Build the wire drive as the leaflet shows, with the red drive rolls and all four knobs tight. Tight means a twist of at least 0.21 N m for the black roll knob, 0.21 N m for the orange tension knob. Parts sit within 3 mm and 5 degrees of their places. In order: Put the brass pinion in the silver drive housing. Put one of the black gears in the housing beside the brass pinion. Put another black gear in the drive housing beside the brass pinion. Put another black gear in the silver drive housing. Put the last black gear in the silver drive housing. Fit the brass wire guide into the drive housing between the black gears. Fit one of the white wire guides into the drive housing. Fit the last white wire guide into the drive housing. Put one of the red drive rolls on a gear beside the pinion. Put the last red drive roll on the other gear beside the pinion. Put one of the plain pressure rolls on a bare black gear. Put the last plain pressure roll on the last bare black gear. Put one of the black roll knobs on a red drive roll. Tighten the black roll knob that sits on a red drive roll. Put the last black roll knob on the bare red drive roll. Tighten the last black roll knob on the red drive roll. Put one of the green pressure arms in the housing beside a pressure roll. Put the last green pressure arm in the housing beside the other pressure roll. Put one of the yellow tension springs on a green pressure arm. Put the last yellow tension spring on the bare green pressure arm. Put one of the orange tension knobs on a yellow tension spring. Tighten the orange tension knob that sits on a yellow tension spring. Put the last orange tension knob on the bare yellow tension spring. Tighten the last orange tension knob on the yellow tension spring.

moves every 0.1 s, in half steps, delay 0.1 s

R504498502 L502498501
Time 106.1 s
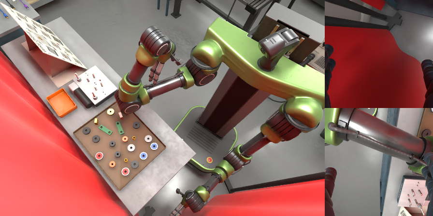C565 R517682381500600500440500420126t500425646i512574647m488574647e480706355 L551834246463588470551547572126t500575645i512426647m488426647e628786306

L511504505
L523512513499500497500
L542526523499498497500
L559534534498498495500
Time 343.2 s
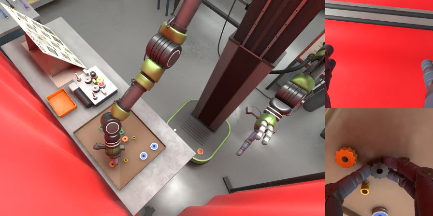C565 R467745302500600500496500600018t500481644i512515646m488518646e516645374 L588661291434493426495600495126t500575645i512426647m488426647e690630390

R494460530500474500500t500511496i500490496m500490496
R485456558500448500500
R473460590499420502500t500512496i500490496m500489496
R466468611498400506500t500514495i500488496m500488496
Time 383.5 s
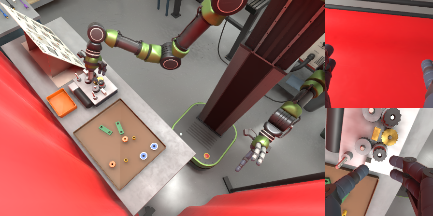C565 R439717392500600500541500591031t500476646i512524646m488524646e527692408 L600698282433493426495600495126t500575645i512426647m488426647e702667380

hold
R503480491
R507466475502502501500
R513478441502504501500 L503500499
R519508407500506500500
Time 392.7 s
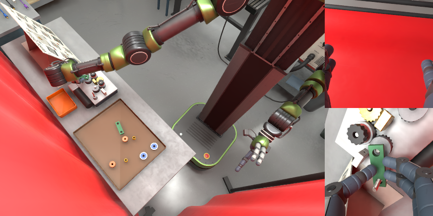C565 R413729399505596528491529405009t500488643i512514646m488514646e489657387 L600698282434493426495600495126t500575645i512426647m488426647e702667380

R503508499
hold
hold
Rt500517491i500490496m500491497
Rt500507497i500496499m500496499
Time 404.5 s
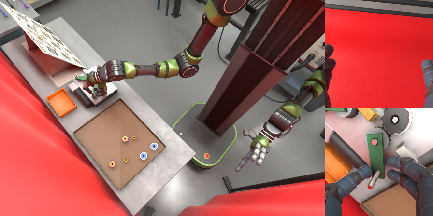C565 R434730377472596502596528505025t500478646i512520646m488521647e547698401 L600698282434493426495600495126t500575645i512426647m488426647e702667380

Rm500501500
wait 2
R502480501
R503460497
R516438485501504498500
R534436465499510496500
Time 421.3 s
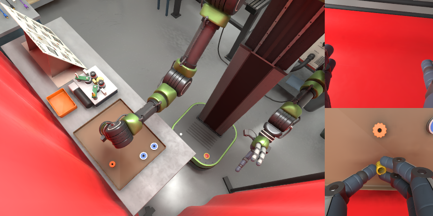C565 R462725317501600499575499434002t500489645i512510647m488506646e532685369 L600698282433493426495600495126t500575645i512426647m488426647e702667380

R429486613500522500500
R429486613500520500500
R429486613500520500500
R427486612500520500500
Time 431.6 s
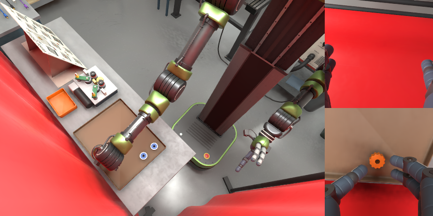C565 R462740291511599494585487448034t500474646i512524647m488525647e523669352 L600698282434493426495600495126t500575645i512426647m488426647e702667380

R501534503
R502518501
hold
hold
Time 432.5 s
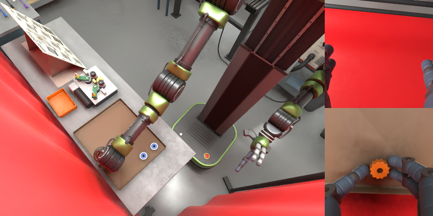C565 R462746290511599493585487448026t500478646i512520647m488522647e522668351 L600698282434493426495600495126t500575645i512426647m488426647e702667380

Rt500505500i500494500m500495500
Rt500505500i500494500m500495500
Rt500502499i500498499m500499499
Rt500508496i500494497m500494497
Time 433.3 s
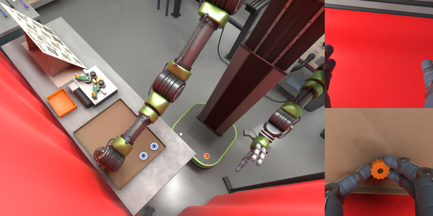C565 R462746291511599493585487448017t500483644i512515646m488518646e522668351 L600698282434493426495600495126t500575645i512426647m488426647e702667380

R498470506
R492456527500498500500
R482450555500492500500
R472452588500488500500
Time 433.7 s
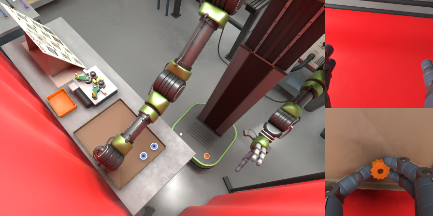C565 R460741293511599494585488449017t500483644i512515646m488518646e524672355 L600698282434493426495600495126t500575645i512426647m488426647e702667380

R463458608500484500500
R459462619500482500500
R457464623501480498500
R457462623501480498500
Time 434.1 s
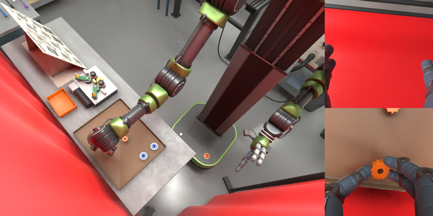C565 R454734311511599494589488457017t500483644i512515646m488518646e525682368 L600698282433493426495600495126t500575645i512426647m488426647e702667380

R458462621501482498500
R458462621500482500500
R460464622500482500500
R459464624500480500500
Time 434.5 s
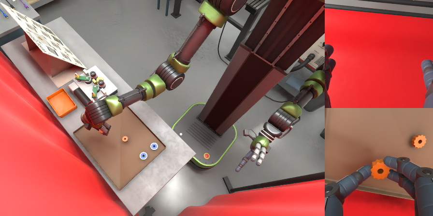C565 R447727331512599495594487467017t500483644i512515646m488518646e525686379 L600698282433493426495600495126t500575645i512426647m488426647e702667380

R458462621500482500500
R458462621500482500500
R458462621501482498500
R458462621501480498500
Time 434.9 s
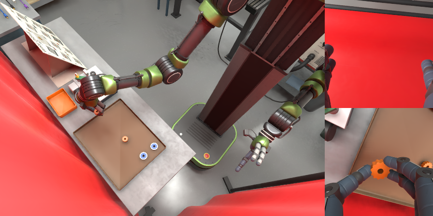C565 R440722350513599496596486477017t500483644i512515646m488518646e524687386 L600698282433493426495600495126t500575645i512426647m488426647e702667380

R460466615500482500500
R468482593500486500500
R480500567502490501500
R491508537
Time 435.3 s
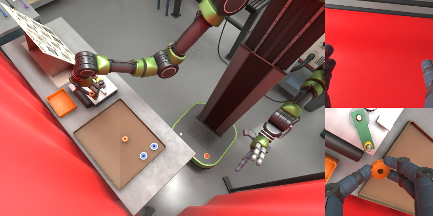C565 R433717371514599498598486488017t500483644i512515646m488518646e520687394 L600698282433493426495600495126t500575645i512426647m488426647e702667380

hold
hold
hold
hold
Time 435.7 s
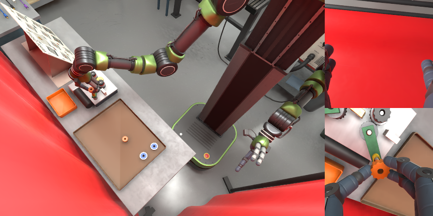C565 R432718374514599499598486489017t500483644i512515646m488518646e520687394 L600698282434493426495600495126t500575645i512426647m488426647e702667380

hold
R503496499
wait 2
R503498499
L502494501
R502500501e504492501 L502488501e499490502
Re506484502 L502480501e499482502
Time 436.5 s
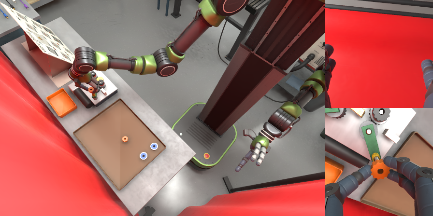C565 R432718374514599499598486489017t500483644i512515646m488518646e520687394 L600697282434493426495600495126t500575645i512426647m488426647e702667380

Re508478503 L504474501e497472501
Re509474503 L504470501e500468500
Re509470503 L504464501e500464500
Rt500516494m500484494e511464504 L502458501e500458500
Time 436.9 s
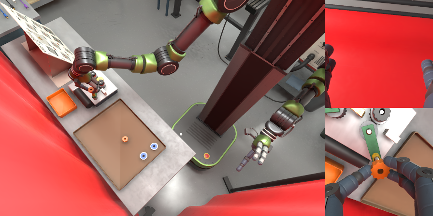C565 R432718374514599499598486489017t500483644i512515646m488518646e521683395 L600693282434493426495600495126t500575645i512426647m488426647e702662381

Re511460504 L502454501e498454499
Re511456504 L502452501e498450499
Re511454504 L502450501e500448500
Re509452503 L502446501e500448500
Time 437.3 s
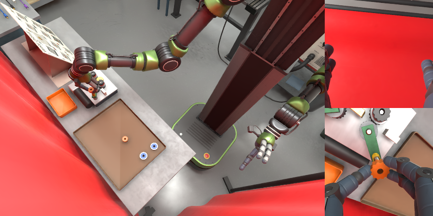C565 R432718374514599499598486489017t500482645i512515646m488518646e523675395 L600685282433493426495600495126t500575645i512426647m488426647e702653381

Re508452503 L502444501e500448500
Re508452503 L503444499e499448502
Re506452502 L504446499e499448502
Re506452502 L504448501e500448500
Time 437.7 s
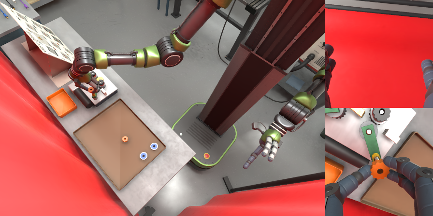C565 R432718374514599499598486489017t500482645i512515646m488518646e524667395 L600676282434493426495600495126t500575645i512426647m488426647e702644381

Re504452501 L504450501e500450500
Re504452501 L502454501e500450500
Re502454501 L502458501e498456499
Re502460501 L502464501e498462499
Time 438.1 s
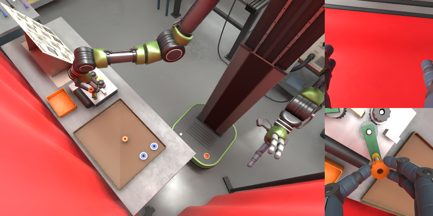C565 R432718374514599499598486489017t500482645i512515646m488518646e524658396 L600667282434493426495600495126t500575645i512426647m488426647e702636381

Re500468500 L502470501e500470500
R502496501e500476500 L502476501e500476500
Re500484500 L502482501e500482500
L504488501
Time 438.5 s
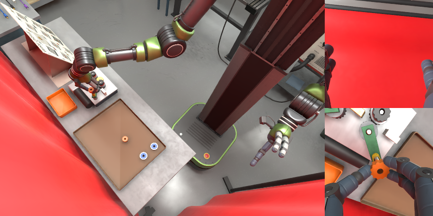C565 R432718374514599499598486489017t500482645i512515646m488518646e524654396 L600662282433493426495600495126t500575645i512426647m488426647e702631380

hold
hold
hold
R504502501
R504506501
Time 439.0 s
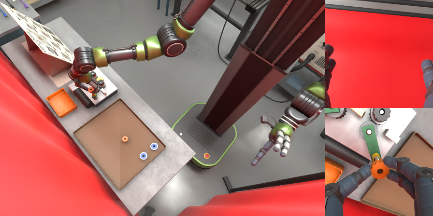C565 R432718374514599499598486489017t500482645i512515646m488518646e524653396 L600661282434493426495600495126t500575645i512426647m488426647e702631380

R504510501
R502510501
hold
R502502501
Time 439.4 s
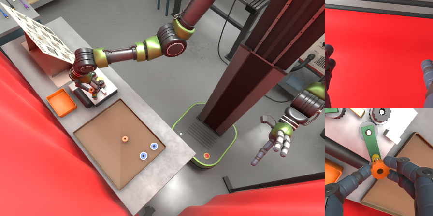C565 R432720374514599499598486489017t500482645i512515646m488518646e524653396 L600661282434493426495600495126t500575645i512426647m488426647e702631380

hold
hold
R502504501
R502508501
R502510501
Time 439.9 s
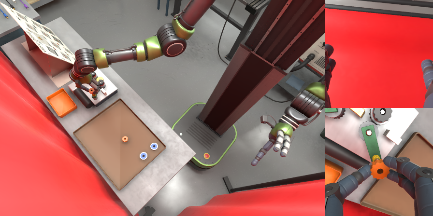C565 R432721374514599499598486489017t500482645i512515646m488518646e524653396 L600661282434493426495600495126t500575645i512426647m488426647e702631380

R502508501
R502506501498502499500
R502502501498510499500
R504498501500540500500
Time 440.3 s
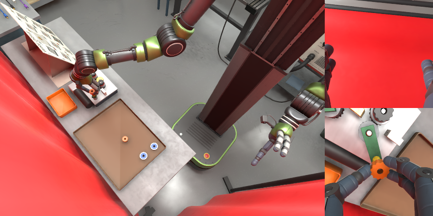C565 R432722374515599498598485488017t500482645i512515646m488518646e524653396 L600661282434493426495600495126t500575645i512426647m488426647e702631380

R504498501500574500500
R506498502500608500500
R506498502500628500500
R506498502500638500500 L503500499
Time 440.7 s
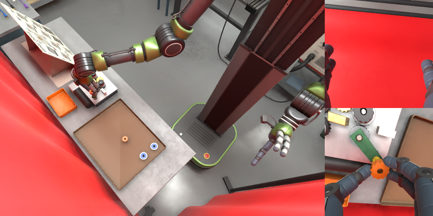C565 R432722374511599490578485439017t500482645i512515646m488517646e521651394 L600661283434493426495600495126t500575645i512426647m488426647e702631380

R506498502503642499500
R506498500501642498500
R506498500501644498500
R507498498501644498500
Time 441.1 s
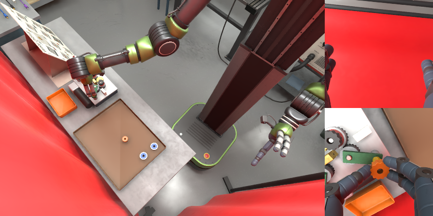C565 R432723374500599485507485401017t500482645i512515646m488517646e514646391 L600661282434493426495600495126t500575645i512426647m488426647e702631381

R505498498501644498500
R505496498499642497500
R505496498499642497500
R503496497499642497500
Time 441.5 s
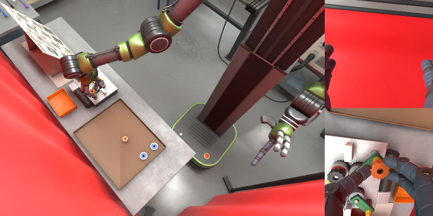C565 R433723374489599490430485430017t500482645i512515646m488517646e507641390 L600661282434493426495600495126t500575645i512426647m488426647e702631381

R503496497499642497500
R501496496499642497500
R501496496496642499500
R501496496496644499500
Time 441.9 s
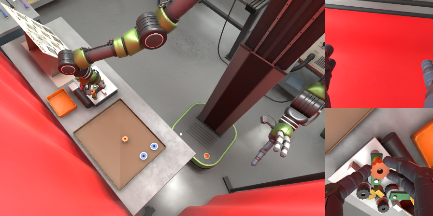C565 R433723374486599501401486505017t500482645i512515646m488517646e504639393 L600661282434493426495600495126t500575645i512426647m488426647e702631381

R499498496497644501500
R499498497497644501500
R499496497497642501500
R498496499497642501500
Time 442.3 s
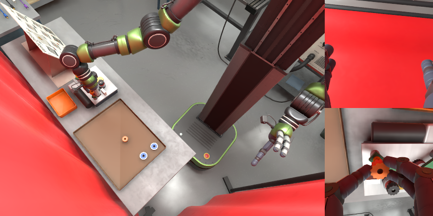C565 R432723373491599512439485578017t500482645i512515646m488517646e509644396 L600661282434493426495600495126t500575645i512426647m488426647e702631381

R498498499497642501500
R498498499499642502500
R499496502499642502500
R499496502499642502500
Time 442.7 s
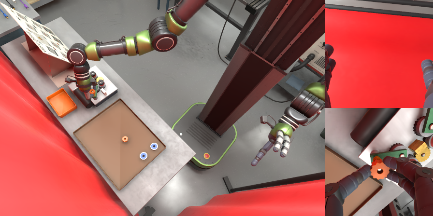C565 R432723373503599515518485597017t500482645i512515646m488517646e517650398 L600661282434493426495600495126t500575645i512426647m488426647e702631381

R499496502499640502500
R501498503499628502500
R501496503499608502500
R502496501501570503500
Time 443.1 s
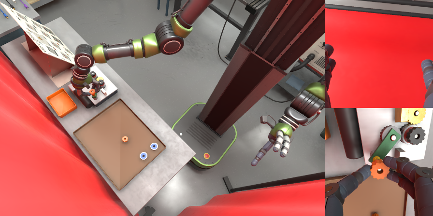C565 R432723374512599508581486557017t500482645i512515646m488517646e523653398 L600661282434493426495600495126t500575645i512426647m488426647e702631381

R502496501501536503500
hold
hold
hold
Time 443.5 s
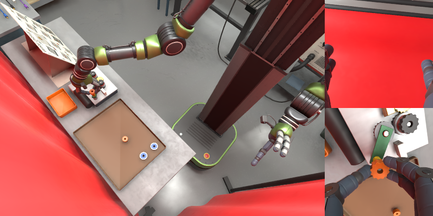C565 R432723374512599506589486543017t500482645i512515646m488517646e524653397 L600661282434493426495600495126t500575645i512426647m488426647e702631381

R503496499500496500500t500513495i500490496m500488495
R503496499500494500500t500504499i500496499m500496499
R503496499500492500500t500499500i500501500m500501500
R503496499499486502500t500498500i500502500m500502500
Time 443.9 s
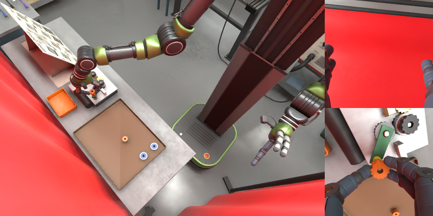C565 R432723374512599507588486546019t500481645i512516647m488519646e524653397 L600661282434493426495600495126t500575645i512426647m488426647e702631381

R504498499496460505500t500497500i500503500m500503500
R506498500493426508500t500496500i500503500m500503500
R506498500491392507500m500503500
R504498499492370505500m500501500
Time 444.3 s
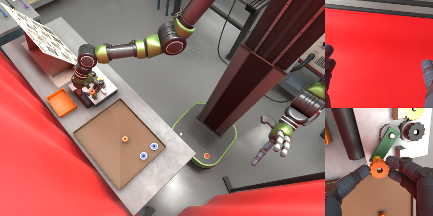C565 R432723374506600507566490574027t500477645i512519647m488522647e525654399 L600661282434493426495600495126t500575645i512426647m488426647e702631381

R503498499495358502500i500503500m500501500
R503498499497354501500i500503500
R503498499498354499500i500503500m500501500
R504498499498356499500t500499500
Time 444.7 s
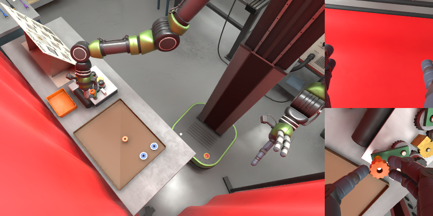C565 R432723374498600508488492599029t500476645i512522647m488523647e515648399 L600661282434493426495600495126t500575645i512426647m488426647e702631381

R504496499499356497500
R506496502501356498500
R506496502501354498500
R507496505501354498500
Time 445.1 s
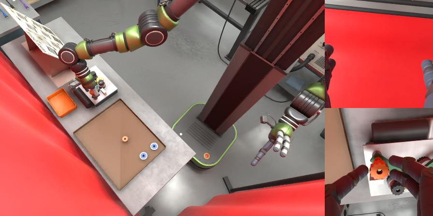C565 R432723374493600503417492555031t500475645i512523647m488523647e502638396 L600661282434493426495600495126t500575645i512426647m488426647e702631381

R506496502501354498500
R505496504503356499500
R503496503502356501500
R503496503504356501500
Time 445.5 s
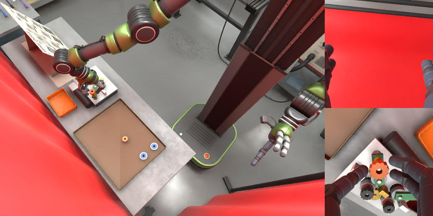C565 R432723374493600496404492473031t500475645i512523647m488523647e496631390 L600661282434493426495600495126t500575645i512426647m488426647e702631381

R503496503504354501500
R503498503504354501500
R501498503501354503500
R499498502501354503500
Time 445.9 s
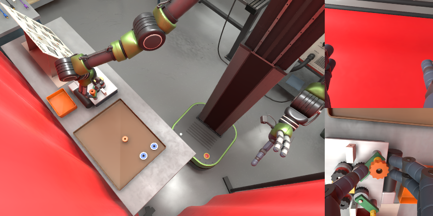C565 R432723374498600492459492409031t500475645i512523647m488523647e505638387 L600661282434493426495600495126t500575645i512426647m488426647e702631381

R499498502501354503500
R499498502503354503500
R499498502501356504500
R500498500501356504500
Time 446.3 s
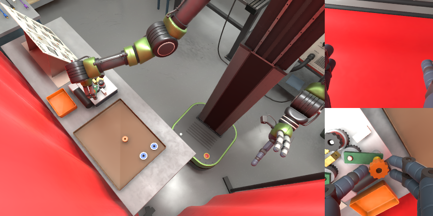C565 R432723374505600493542491410031t500475645i512523647m488523647e517648390 L600661282434493426495600495126t500575645i512426647m488426647e702631381

R500498500501354504500
R498498499501356504500
R498498499499368504500
R498496499499390504500
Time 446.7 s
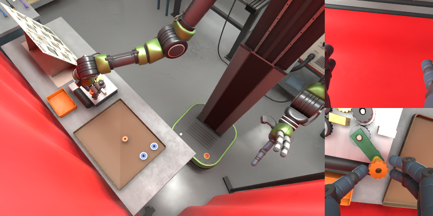C565 R432723374508600498596492472031t500475645i512523647m488523647e526654395 L600661282434493426495600495126t500575645i512426647m488426647e702631381

R498496499499428504500
R500498500499464504500
hold
hold
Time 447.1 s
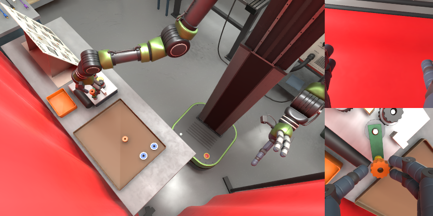C565 R432722374507600500600493504031t500475645i512523647m488523647e528655397 L600661282434493426495600495126t500575645i512426647m488426647e702631381

hold
Rt500503501i500495500m500496500
Rt500504501i500494500m500495500
Rt500504500m500495500
Rt500506500i500494500m500495500
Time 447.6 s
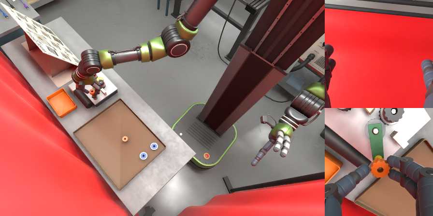C565 R432722374507600500600493504024t500479646i512519647m488519647e528655397 L600661282434493426495600495126t500575645i512426647m488426647e702631381

R502498501t500506500i500499500m500495500
Rt500501500i500500499m500495500
Rt500504498i500495498m500497499
Rt500510496i500489497m500493497
R502498501500506500500t500512495i500489496m500492496
R502498501500534500500t500511496i500490497
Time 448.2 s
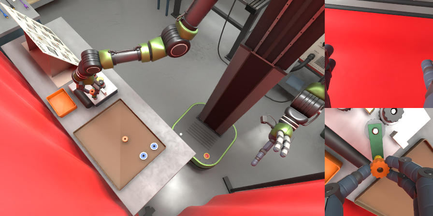C565 R432722374507600500600493503019t500481645i512518647m488517646e528655397 L600661282434493426495600495126t500575645i512426647m488426647e702631381

R503498503500568500500i500490497
R503498503500602500500
R503498503500622500500m500493498
R505498504500632500500
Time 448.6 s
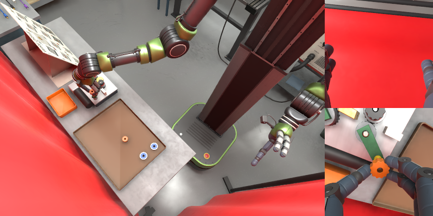C565 R432723374506600496589493454019t500481645i512517647m488516646e526654394 L600661282434493426495600495126t500575645i512426647m488426647e702631381

R506498502500636500500t500512496i500490497m500492498
R506498502501636498500t500513495i500489496m500491497
R506498500501636498500t500515494i500487495m500490496
R506498500501636498500m500490496
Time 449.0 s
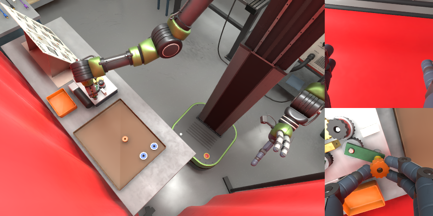C565 R432723374502600492528492404018t500481645i512517647m488516646e516647390 L600661282434493426495600495126t500575645i512426647m488426647e702631381

R506498500501636498500
R506498500501636498500
R507498498501636498500
R505496498501636498500
